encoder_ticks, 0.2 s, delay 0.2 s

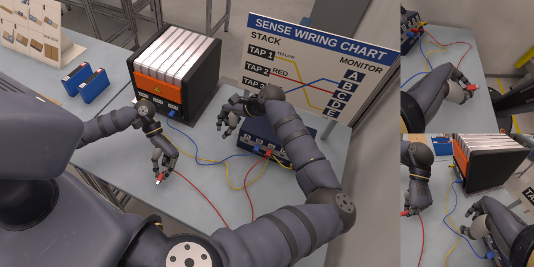R joints 69 38 -71 86 98 -68 1, 533 -96 1005, -43 15 -89, 63 75 -17, 13, tips 15 27 124, 15 67 126, 6 43 74, -10 40 66, -21 39 60. L joints 29 26 -44 98 88 -87 -13, 341 32 909, -68 -10 -73, -23 97 8, 2, tips 15 -33 124, 16 -57 125, 6 -44 64, -10 -41 57, -21 -41 52. Torso joints 769. Base. Camera 35 -267 1692, 53 27 -80, 46 -89 1
2831,2486,1236,3026,3159,1276,2054,13,15,27,124,15,67,126,6,43,74,-10,40,66,-21,39,60,2372,2348,1547,3158,3050,1058,1895,2,15,-33,124,16,-57,125,6,-44,64,-10,-41,57,-21,-41,52,769,0,0,2048

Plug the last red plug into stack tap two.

2831,2486,1235,3026,3159,1276,2054,13,15,28,124,15,67,125,6,44,74,-10,40,66,-21,39,59,2300,2445,1622,3303,2942,1173,2261,0,16,-47,119,18,-43,120,6,-45,63,-11,-44,55,-21,-42,51,769,0,0,2048
